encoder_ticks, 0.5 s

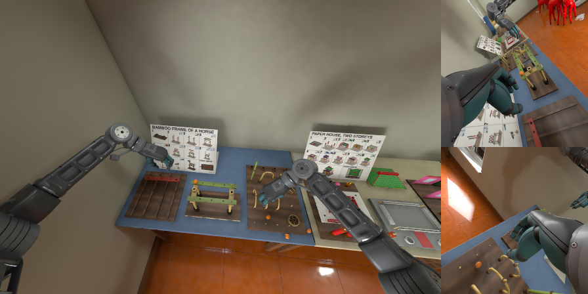R joints 44 40 -50 85 93 -88 -82, 496 -185 200, 0 0 -100, -40 91 0, 29, tips 15 25 124, 24 69 125, 6 68 125, -10 40 66. L joints 65 53 -66 75 109 -76 -71, 579 306 282, 0 0 -100, -10 100 0, 36, tips 15 -21 125, 24 -72 125, 6 -72 125, -10 -40 66. Torso joints 445. Base. Camera 237 7 855, 64 6 -76, 9 -100 0
2554,2502,1481,3012,3107,1051,1115,29,15,25,124,24,69,125,6,68,125,-10,40,66,2787,2655,1299,2896,3293,1185,1241,36,15,-21,125,24,-72,125,6,-72,125,-10,-40,66,445,0,0,2048

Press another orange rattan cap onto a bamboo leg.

2503,2484,1460,2874,3086,1061,912,29,15,24,124,24,69,125,6,68,125,-10,40,66,2788,2655,1299,2896,3293,1185,1241,36,15,-21,125,24,-73,125,6,-72,125,-10,-40,65,445,0,0,2048
